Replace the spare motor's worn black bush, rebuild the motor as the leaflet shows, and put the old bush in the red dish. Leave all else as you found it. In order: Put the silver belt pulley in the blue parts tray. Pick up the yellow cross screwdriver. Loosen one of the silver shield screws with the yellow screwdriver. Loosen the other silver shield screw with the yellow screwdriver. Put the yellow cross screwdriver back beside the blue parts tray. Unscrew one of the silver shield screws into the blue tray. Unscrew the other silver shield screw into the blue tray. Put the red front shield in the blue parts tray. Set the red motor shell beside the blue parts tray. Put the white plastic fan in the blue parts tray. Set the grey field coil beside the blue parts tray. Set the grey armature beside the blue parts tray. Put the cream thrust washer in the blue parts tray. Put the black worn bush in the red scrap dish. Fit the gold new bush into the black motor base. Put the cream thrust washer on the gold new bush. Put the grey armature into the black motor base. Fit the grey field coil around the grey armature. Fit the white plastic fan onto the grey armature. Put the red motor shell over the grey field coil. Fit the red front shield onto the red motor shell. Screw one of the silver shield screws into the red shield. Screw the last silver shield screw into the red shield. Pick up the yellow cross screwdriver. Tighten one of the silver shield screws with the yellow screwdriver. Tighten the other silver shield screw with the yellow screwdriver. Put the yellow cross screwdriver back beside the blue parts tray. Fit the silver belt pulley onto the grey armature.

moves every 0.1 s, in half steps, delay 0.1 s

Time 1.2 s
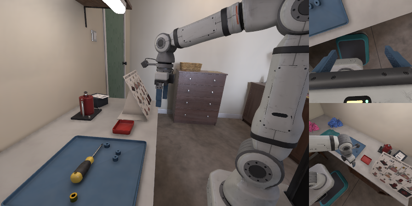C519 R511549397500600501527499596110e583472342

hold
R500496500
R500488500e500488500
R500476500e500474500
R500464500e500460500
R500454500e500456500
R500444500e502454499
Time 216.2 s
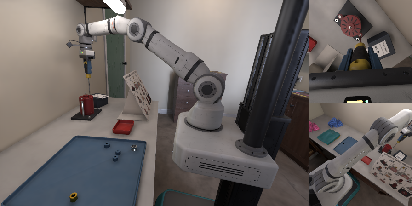C519 R398533475499600500440500580033e481474432

R502496500500590500500
R500500500500590500500
R502500500500592500500
R502496500500592500500
R500498500500592500500
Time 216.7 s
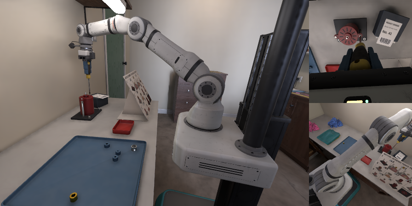C519 R399533474499600501517500599033e482473432

R498500498500590498500
R502498498500590500500
R502498500500592500500
R502498500500592500500
R500500502498586500500
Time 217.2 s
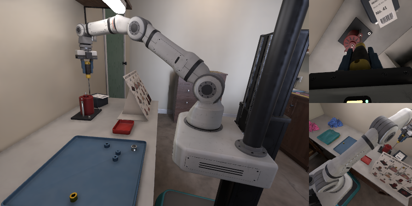C519 R399533473500600501583499556033e481474432

R500500502498556500500
hold
hold
hold
hold
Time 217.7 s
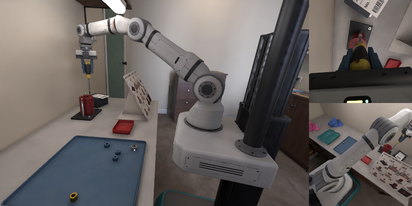C519 R399533474500600500596500527033e481474432

R500500500
R500502500
R500504500
R500506500
R502506500
R502506500
R502504500
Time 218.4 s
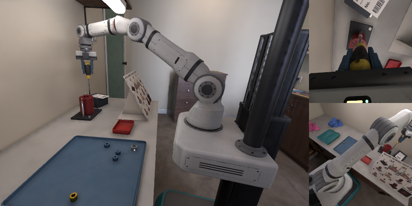C519 R399534474500600500596500527033e482474432

R500506500
hold
hold
hold
hold
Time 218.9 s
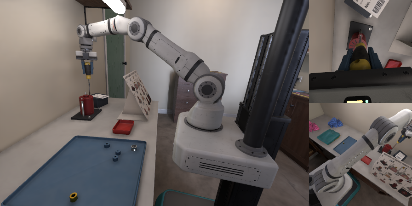C519 R399534474500600500596500527033e482474432

hold
R500506500
R500508500
hold
R502508500500488500500
R502510500500468500500
R498510500500450498500
R498510500500444498500
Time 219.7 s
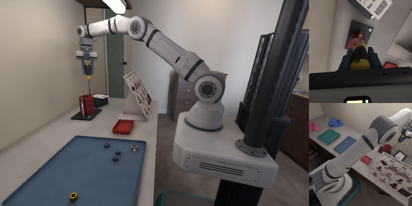C519 R399534474499600500589500545033e482473432

R498510500500442498500
R502510500500442500500
R502510500500442500500
R502510500500442500500
R498510500500442498500
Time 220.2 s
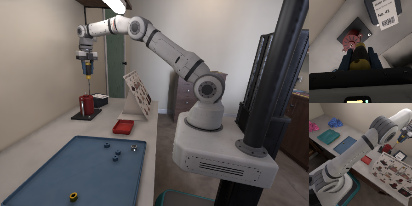C519 R399534474499600500557500582033e482473432

R498510502500442498500
R498510500500442498500
R502510500500442500500
R502510498502442500500
R502510498502442500500
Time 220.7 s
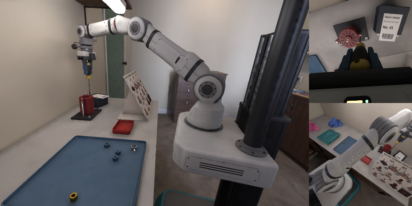C519 R399534474498600500510500599033e482473432

R498510502500442498500
R500510502500442498500
R498510500500442498500
R502510498502442500500
R498510502500442498500
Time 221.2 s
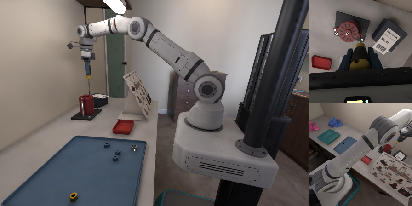C519 R399534474498600500461499592033e482473432

R498510500500442498500
R502510502500442500500
R500510502500442500500
R502510502500444500500
R498510502500444498500
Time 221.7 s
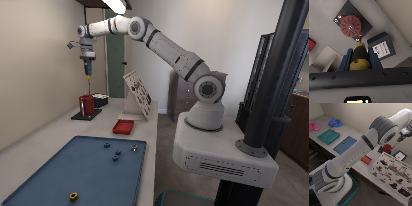C519 R399534475498600499422499562033e482474432

R502510498502442500500
R498510498502442498500
R498510502500442498500
R498510500500442498500
R502510500500442500500
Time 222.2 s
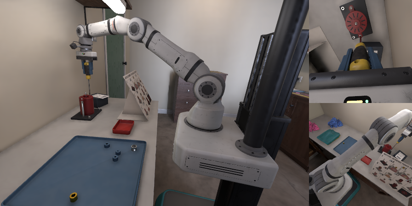C519 R398534475499600499401499517033e481474432

R500510500500442500500
R502510502500442500500
R498510500500442498500
R500504502500456500500
R498498500500480498500
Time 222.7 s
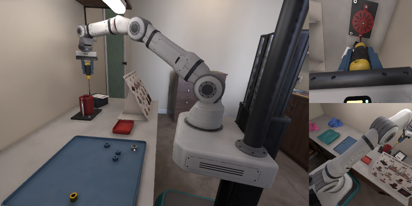C519 R398534475499600499405499470033e481474432

R500498500500502500500
R500496500500510500500
R500496500500508500500
R500496502
R500496500
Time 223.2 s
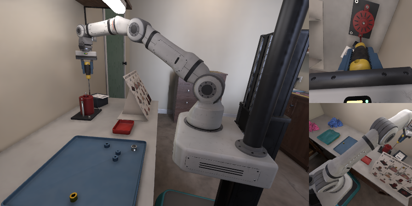C519 R398534475500600498404499473033e481475432

R502492500
hold
hold
hold
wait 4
R500498500500520500500
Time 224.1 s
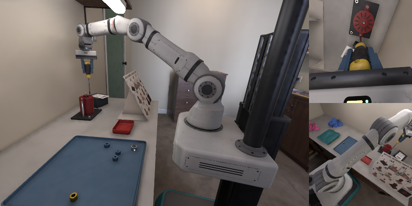C519 R398533475500600499404499473033e481474432

R500498500500554500500
R500498500500580500500
R502500500500588500500
R502500500500590500500
R502498500500592500500
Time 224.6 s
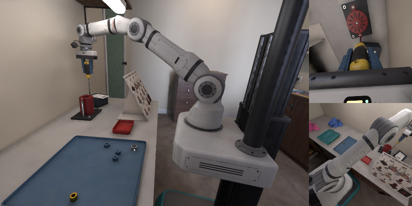C519 R398533475499600499406499535033e482474432

R500498500500592498500
R500498500500590498500
R502500500500590500500
R500498500500592500500
R502498500500592500500
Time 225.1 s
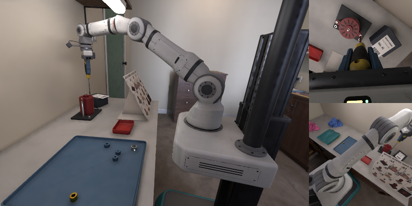C519 R399533475499600500461500592033e482473432

R500500500500590500500
R502498500500590500500
R502496500500592500500
R500500500500592500500
R500500498500590500500
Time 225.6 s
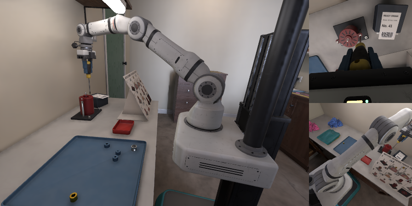C519 R399533474499600501539499592033e482473432

R500500502498590500500
R500498502498592500500
R500500500500592500500
R502498498500592500500
R502498498500572500500
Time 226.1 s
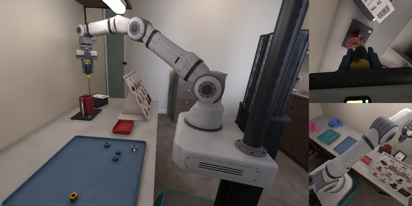C519 R399533473500600501593500536033e482473432

R500498502500538500500
hold
hold
hold
hold
hold
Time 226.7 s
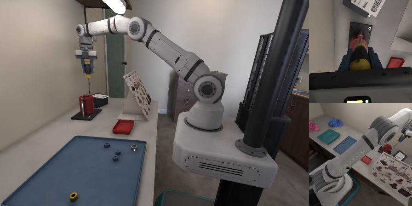C519 R399533474500600501598500520033e482473432

hold
hold
R502500498
hold
R500498498
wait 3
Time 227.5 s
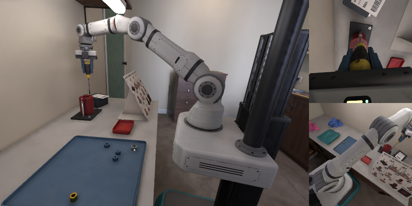C519 R399533473500600501598500520033e482473432

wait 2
R500500500
R502502500
R502504500
R500504500
R500506500
R500506500
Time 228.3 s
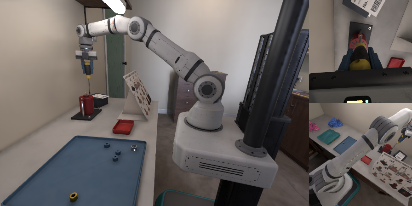C519 R399534473500600501598500520033e482473432

R502506500
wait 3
R500506500
hold
hold
R500508500
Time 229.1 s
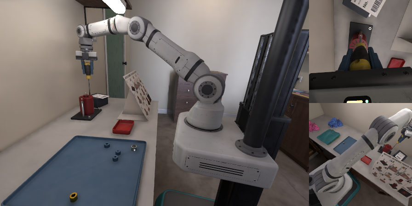C519 R399534473500600501598500520033e482473432

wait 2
R498510500500488498500
R498510500500468498500
R502510500500450500500
R500510500500444500500
R502510500500442500500
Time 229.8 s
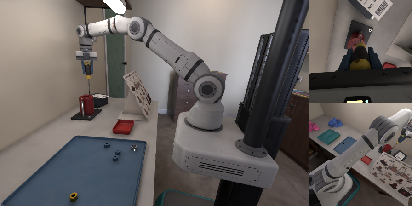C519 R399534473499600501588500548033e482473432

R498510500500442498500
R498510500500442498500
R498510500500442498500
R502510500500442500500
R500510500500442500500
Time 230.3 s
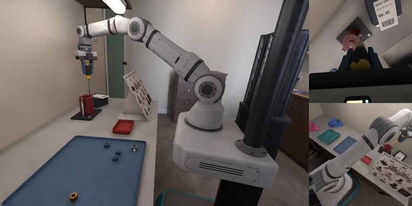C519 R399534474499600501554500584033e482473432

R502510500500442500500
R498510500500442498500
R498510500500442498500
R498510500500442498500
R502510500500442500500
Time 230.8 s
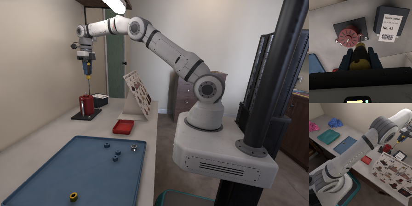C519 R399534474499600501507500600033e481474432

R500510500500442500500
R498510500500442498500
R498510500500442498500
R500510500500442500500
R500510502498442500500
